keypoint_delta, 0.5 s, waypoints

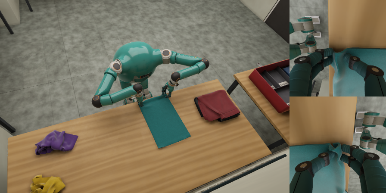R 72 1311 800, 15 99 8, -37 -2 93, 10, tips 0 -15 146, 12 14 147, -12 11 147. L 287 1310 896, -17 98 -5, 38 2 -93, 21, tips 0 21 146, 12 -17 147, -12 -18 147. Base. Camera 2130, 7 83 55, 100 -8 0

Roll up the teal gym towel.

R500502500496500510504500491t500502499i500490500m500490500 L500502500491499521507500481t500489499i500510499m500511499 B500500500
